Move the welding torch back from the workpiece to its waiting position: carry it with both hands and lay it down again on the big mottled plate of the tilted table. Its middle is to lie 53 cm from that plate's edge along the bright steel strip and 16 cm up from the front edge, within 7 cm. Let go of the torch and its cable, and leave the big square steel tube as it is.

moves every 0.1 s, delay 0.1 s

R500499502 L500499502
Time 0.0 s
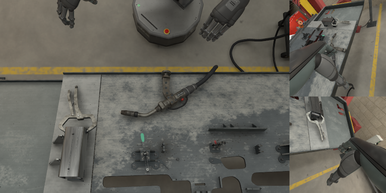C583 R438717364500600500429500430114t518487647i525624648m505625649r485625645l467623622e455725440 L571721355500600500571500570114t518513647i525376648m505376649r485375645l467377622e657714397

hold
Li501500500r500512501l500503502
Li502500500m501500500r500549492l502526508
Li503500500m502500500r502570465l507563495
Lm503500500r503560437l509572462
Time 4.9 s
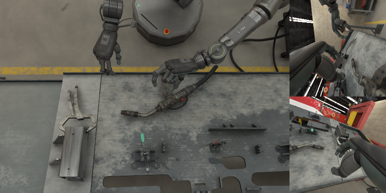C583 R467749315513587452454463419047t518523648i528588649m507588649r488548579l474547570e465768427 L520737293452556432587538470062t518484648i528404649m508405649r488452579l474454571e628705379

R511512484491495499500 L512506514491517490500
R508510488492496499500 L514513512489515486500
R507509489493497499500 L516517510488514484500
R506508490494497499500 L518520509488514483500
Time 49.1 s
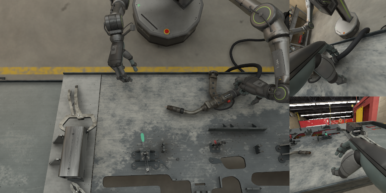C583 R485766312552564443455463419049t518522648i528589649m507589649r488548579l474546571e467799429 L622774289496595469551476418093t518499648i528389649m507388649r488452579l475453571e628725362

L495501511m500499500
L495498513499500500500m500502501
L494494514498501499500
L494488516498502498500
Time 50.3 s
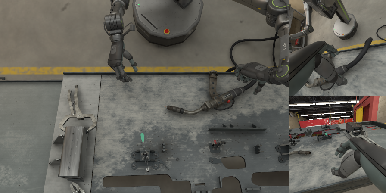C583 R485766312552564443455463419049t518522648i528589649m507589649r488548579l474546571e467799429 L619758300499593464547469418098t518502648i528387649m507386650r488452579l475453571e644726371

hold
hold
hold
hold
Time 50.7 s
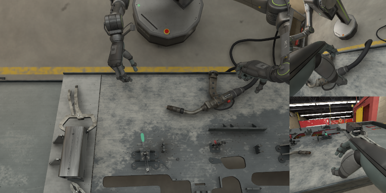C583 R485766312552564443455463419049t518522648i528589649m507589649r488548579l474546571e467799429 L619756301499593464547469417098t518502648i528387649m507386650r488452579l475453571e643724372

hold
hold
hold
hold
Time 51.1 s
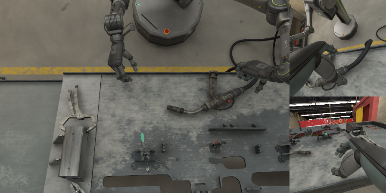C583 R485766312552564443455463419049t518522648i528589649m507589649r488548579l474546571e467799429 L619756301499593464547469417098t518502648i528387649m507386650r488452579l475453571e643724372

hold
hold
hold
hold
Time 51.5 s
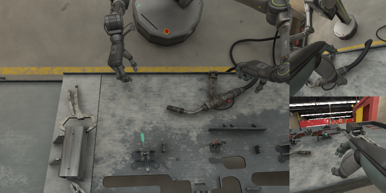C583 R485766312552564443455463419049t518522648i528589649m507589649r488548579l474546571e467799429 L619756301499593464547469417098t518502648i528387649m507386650r488452579l475453571e643724372

hold
hold
hold
hold
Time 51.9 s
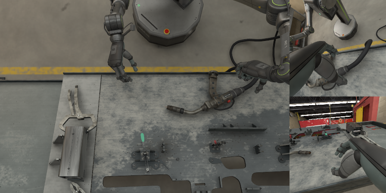C583 R485766312552564443455463419049t518522648i528589649m507589649r488548579l474546571e467799429 L619756301499593464547469417098t518502648i528387649m507386650r488452579l475453571e643724372

done
